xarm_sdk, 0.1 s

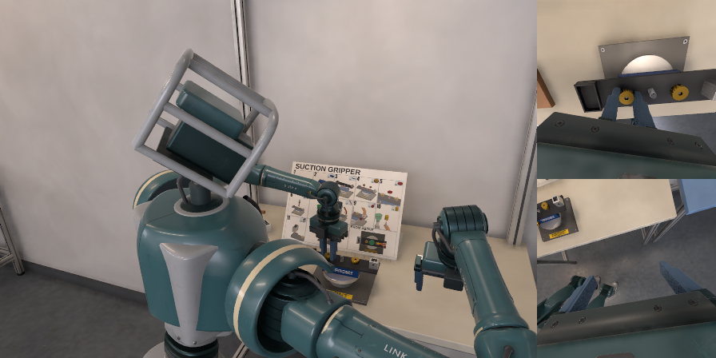R 398 -300 1104, 34 18 -92, 47 -88 1, 110. L 497 152 919, 0 0 -100, 20 -98 0, 24. Base. Camera -257 -634 1644, 52 76 -39, 81 -59 -6
right.set_servo_cartesian([398.3, -299.9, 1103.8, 179.7, -22.8, 28.0])
right.set_gripper_position(850)
left.set_servo_cartesian([497.2, 152.0, 919.0, 179.9, 0.2, 11.6])
left.set_gripper_position(182)
base.move(0.0, 0.0, 0.0)

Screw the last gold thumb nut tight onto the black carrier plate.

right.set_servo_cartesian([398.5, -299.9, 1103.7, 179.7, -22.8, 28.0])
left.set_servo_cartesian([498.1, 151.7, 919.1, 179.9, 0.2, -16.4])
left.set_gripper_position(0)
base.move(0.1, 0.0, 0.0)
